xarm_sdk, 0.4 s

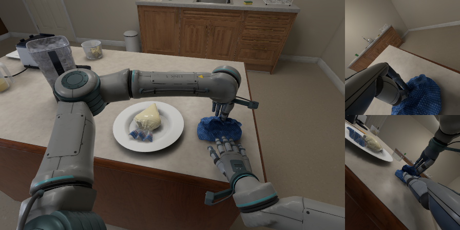R 449 100 910, 25 17 -95, 79 53 30, 26, tips 55 104 74, 27 140 93, 4 149 97, -17 142 93, -39 120 81. L 611 179 979, 0 0 -100, -98 -18 0, 0, tips 15 -40 123, 21 -53 120, 4 -49 124, -12 -48 120, -28 -50 106. Camera 117 50 1420, 59 44 -68, 59 -81 0
right.set_servo_cartesian([449.0, 99.8, 910.3, 162.3, -0.3, 124.0])
right.set_gripper_position(238)
right.move_thumb(55.1, 103.7, 74.1)
right.move_index(26.7, 140.1, 92.6)
right.move_middle(4.1, 149.4, 96.6)
right.move_ring(-17.4, 141.5, 92.9)
right.move_little(-39.5, 119.9, 81.3)
left.set_servo_cartesian([610.8, 178.6, 978.6, -179.9, -0.2, -79.7])
left.set_gripper_position(0)
left.move_thumb(15.3, -40.2, 122.7)
left.move_index(20.9, -52.5, 120.4)
left.move_middle(4.0, -49.2, 123.8)
left.move_ring(-12.1, -47.8, 119.5)
left.move_little(-27.6, -49.8, 106.1)

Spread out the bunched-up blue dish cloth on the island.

right.set_servo_cartesian([449.0, 99.9, 910.4, 162.1, -0.3, 124.0])
right.move_thumb(55.6, 104.2, 74.6)
right.move_index(26.8, 140.0, 92.3)
right.move_middle(4.0, 149.5, 97.5)
right.move_ring(-17.3, 141.2, 93.8)
left.set_servo_cartesian([610.6, 178.1, 978.2, -179.9, -0.2, -79.7])
left.set_gripper_position(1)
left.move_thumb(16.3, -54.5, 117.0)
left.move_index(20.4, -46.2, 118.3)
left.move_middle(4.7, -43.8, 121.0)
left.move_ring(-12.1, -48.6, 119.5)
left.move_little(-27.6, -49.7, 106.3)
